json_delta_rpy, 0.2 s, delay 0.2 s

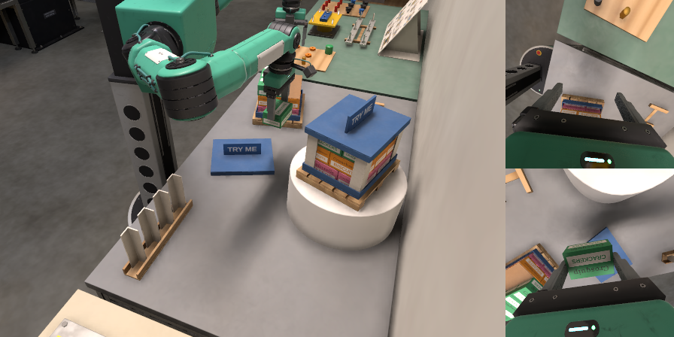R 436 -214 194, -1 -1 -100, -26 -96 1, 84. L 398 299 185, 0 0 -100, 100 5 0, 103. Base. Camera 557 -1145 778, -15 74 -66, 98 21 0

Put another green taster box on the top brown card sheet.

{"right": {"position": {"x": 4.3, "y": 52.6, "z": 5.0}, "rotation": {"roll": 0.0, "pitch": 0.2, "yaw": 4.0}, "grip": 0.70}, "left": {"position": {"x": 0.0, "y": 0.5, "z": -0.2}}}
